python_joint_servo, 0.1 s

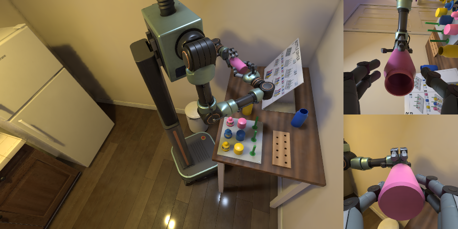R joints -4 4 96 94 -90 2, 398 -23 300, 0 100 1, 100 0 0, 48, tips 0 -33 145, 12 33 147, -12 32 146. L joints -4 6 97 96 -89 -88, 397 36 301, 1 -100 0, 1 0 -100, 73, tips 0 45 146, 12 -45 147, -12 -44 147. Torso joints 940. Base. Camera -116 -732 994, 3 64 -77, 92 -32 -23
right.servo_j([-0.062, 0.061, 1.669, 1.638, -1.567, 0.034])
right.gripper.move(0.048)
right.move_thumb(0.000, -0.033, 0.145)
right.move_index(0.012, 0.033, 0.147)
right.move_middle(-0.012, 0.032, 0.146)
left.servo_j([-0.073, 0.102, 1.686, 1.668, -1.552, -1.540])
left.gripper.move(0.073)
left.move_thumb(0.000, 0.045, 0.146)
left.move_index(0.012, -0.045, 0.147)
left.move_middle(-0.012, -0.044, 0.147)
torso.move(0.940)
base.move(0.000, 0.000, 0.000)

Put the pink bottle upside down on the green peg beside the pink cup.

right.servo_j([-0.064, 0.120, 1.662, 1.697, -1.562, 0.025])
right.gripper.move(0.033)
right.move_thumb(0.000, -0.016, 0.141)
right.move_index(0.012, 0.018, 0.144)
right.move_middle(-0.012, 0.019, 0.143)
left.servo_j([-0.075, 0.159, 1.678, 1.725, -1.546, -1.551])
left.gripper.move(0.074)
left.move_thumb(0.000, 0.046, 0.146)
left.move_index(0.012, -0.044, 0.147)
left.move_middle(-0.012, -0.045, 0.147)
